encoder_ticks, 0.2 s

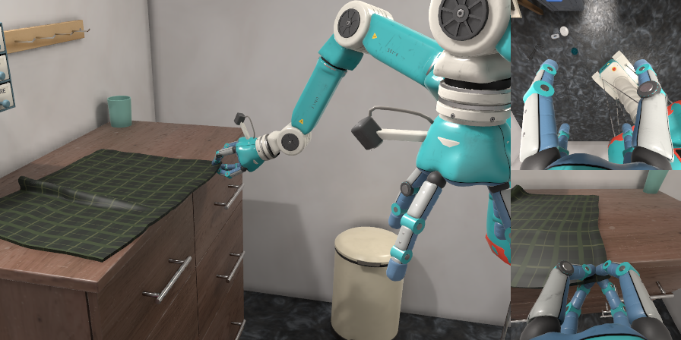R joints 43 113 -113 92 -38 -40 -46, 249 -853 804, 58 -70 -41, -74 -24 -63, 3, tips 0 -9 119, 8 0 118, 0 8 118, -7 0 118. L joints 110 24 -67 82 -74 99 -7, 418 -27 1006, 0 0 -100, 0 -100 0, 126, tips 0 73 123, 73 0 123, 0 -73 123, -73 0 123. Torso joints 334. Camera 807 260 1249, -48 -80 -35, -86 51 0
2536,3332,766,3098,1614,1589,1519,3,0,-9,119,8,0,118,0,8,118,-7,0,118,3297,2323,1284,2978,1202,3174,1968,126,0,73,123,73,0,123,0,-73,123,-73,0,123,334

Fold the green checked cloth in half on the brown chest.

2537,3332,766,3098,1614,1589,1519,0,0,10,104,-20,0,94,0,-20,95,19,0,95,3297,2323,1284,2978,1202,3174,1968,126,0,73,123,73,0,123,0,-73,123,-73,0,123,334
